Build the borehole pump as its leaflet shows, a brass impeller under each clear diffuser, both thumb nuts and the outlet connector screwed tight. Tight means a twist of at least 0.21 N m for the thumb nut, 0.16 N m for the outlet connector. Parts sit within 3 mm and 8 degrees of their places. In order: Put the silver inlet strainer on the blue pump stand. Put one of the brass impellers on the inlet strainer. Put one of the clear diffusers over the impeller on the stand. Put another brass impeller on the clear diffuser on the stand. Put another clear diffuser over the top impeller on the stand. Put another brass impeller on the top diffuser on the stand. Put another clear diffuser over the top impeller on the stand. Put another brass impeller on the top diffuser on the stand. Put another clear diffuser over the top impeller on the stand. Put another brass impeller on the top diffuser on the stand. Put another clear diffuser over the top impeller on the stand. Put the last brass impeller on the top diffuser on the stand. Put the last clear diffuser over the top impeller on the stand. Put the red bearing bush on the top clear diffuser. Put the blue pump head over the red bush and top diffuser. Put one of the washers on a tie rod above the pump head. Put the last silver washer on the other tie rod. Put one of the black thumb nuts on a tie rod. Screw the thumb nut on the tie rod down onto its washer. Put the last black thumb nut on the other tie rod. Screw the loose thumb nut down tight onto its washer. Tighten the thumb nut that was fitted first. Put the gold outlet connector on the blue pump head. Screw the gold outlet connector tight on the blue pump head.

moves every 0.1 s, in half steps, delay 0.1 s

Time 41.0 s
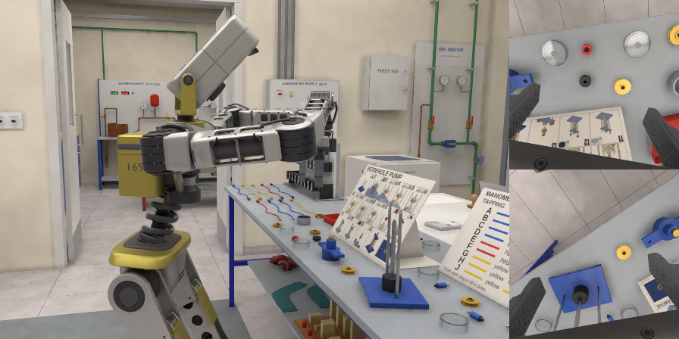C507 R545548556500600500513500599110e522514490 L544561653500600500513500599110e479507683

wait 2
L504500501501500498500
L510502501502498494500
L518504503501496488500e496500501
L524504505502496484500e494496500
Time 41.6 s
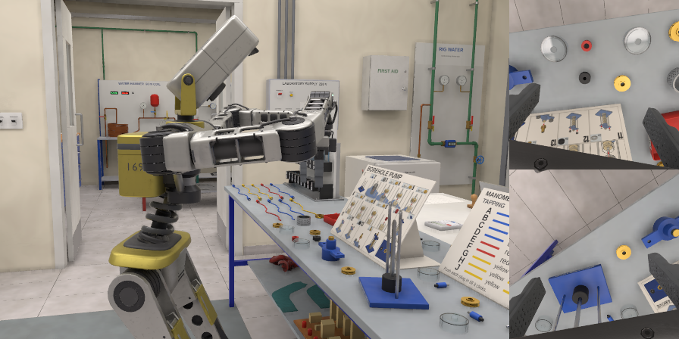C507 R545548556500600500513500599110e522514490 L546561653505600501511499599110e478507683

L530504504504496480500e496500501
L536504504503494476500e491498502
L543502504502494471500e491500502
L548496501501496467500e489504503
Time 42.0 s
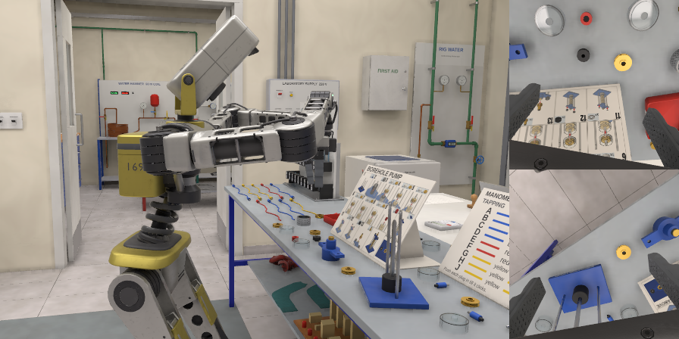C507 R545548556500600500513500599110e522514490 L554562654522597503507495600110e477506683

L551494498500498465500e489504503
L553488496499498460500e487502502
L555484491497500458500e485498502
L555476482494504455500
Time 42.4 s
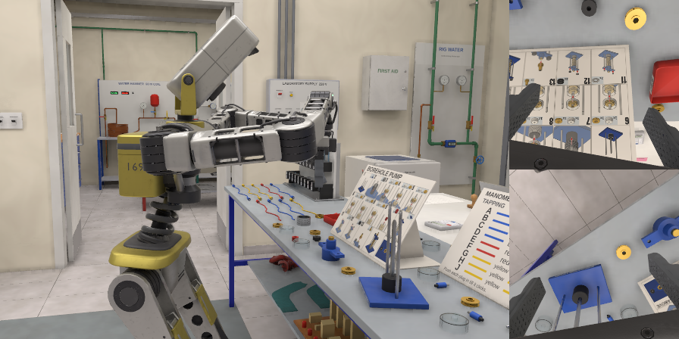C507 R545548556500600500513500599110e522514490 L566560653549587503504494600110e474506683

L549470474492508454500
L543462464488512453500
L542450456485516450500e482506503
L539426449482520447500e482508503
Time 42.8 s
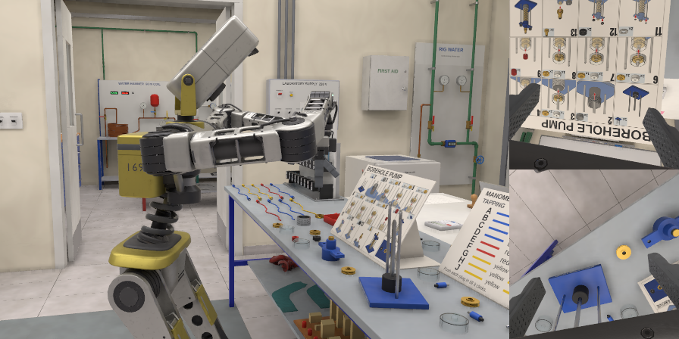C507 R545548556500600500513500599110e522514490 L576551646576564491511500599110e470507684

L535406450487526444500
L527398456504536441500
L515406461526544437500
L500424463545550438500
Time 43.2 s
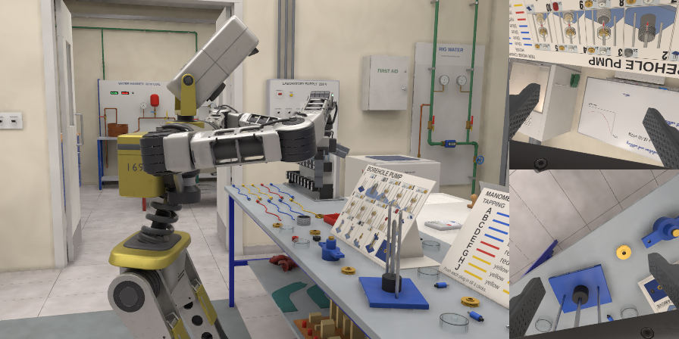C507 R545548556500600500513500599110e522514490 L581531636591527469535487593110e467508684

L483444456554554441500
L466466451557556446500e489502501
L450484450558556450500
L440490456564554452500
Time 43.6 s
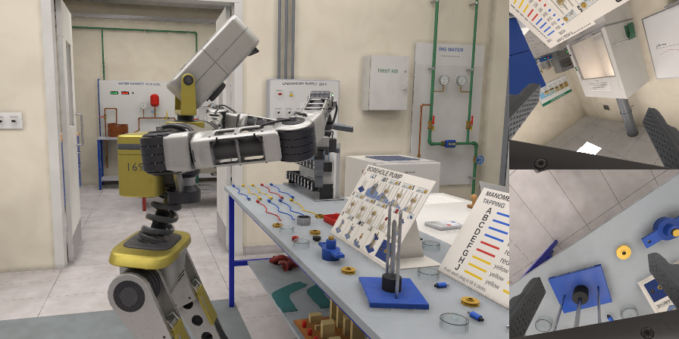C507 R545548556500600500513500599110e522514490 L575522626579511440551435556110e464507685

L435480467569548447500e473496499
L435472479572542446500e467500499
L437478495572536446500e463502498
L443490509572532450500e463504498
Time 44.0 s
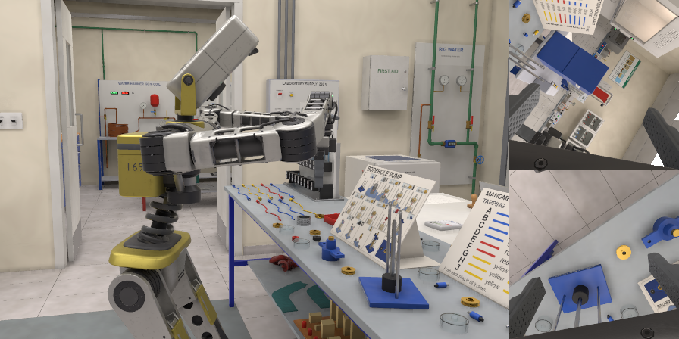C507 R545548556500600500513500599110e522514490 L560518621563519424526404497110e457506684

L450502521573526456500e463508498
L457510534573520463500e461510497
L462516545572516466500e464512496
L470518556568512472500e470514496
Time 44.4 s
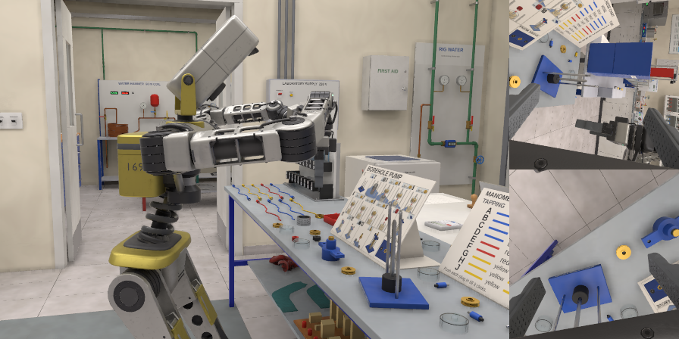C507 R545548556500600500513500599110e522514490 L551520628560542432494418444110e449508683

L474518563564508479500e470514496
L478516569559504482500e470516496
L480512571556502485500e472518496
L482508572551498489500e480518496
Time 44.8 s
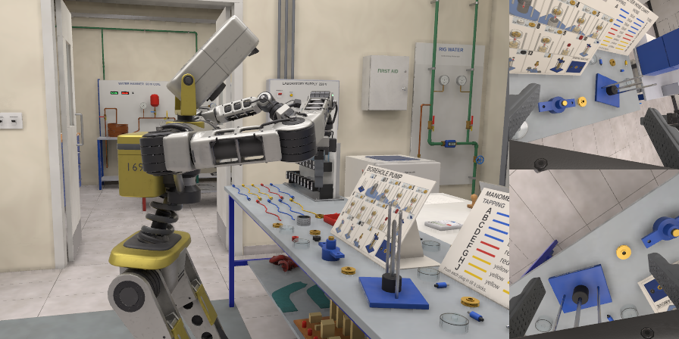C507 R545548556500600500513500599110e522514490 L545523643565560453480453414110e442512682

L484506570546496492500e480518496
L483504566541494493500e483516495
L483500560535494495500e485514496
L485500554528492497500e487512496
